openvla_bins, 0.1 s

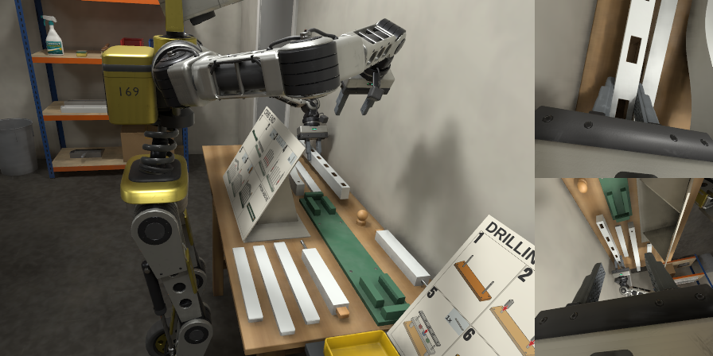R 209 -171 954, -16 55 82, -97 4 -22, 60. L 181 -79 1484, 6 100 -7, -97 5 -23, 28. Base. Camera 588, 5 -91 -41

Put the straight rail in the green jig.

128 128 128 128 128 128 140 126 116 121 128 128 128 0 128 128 128
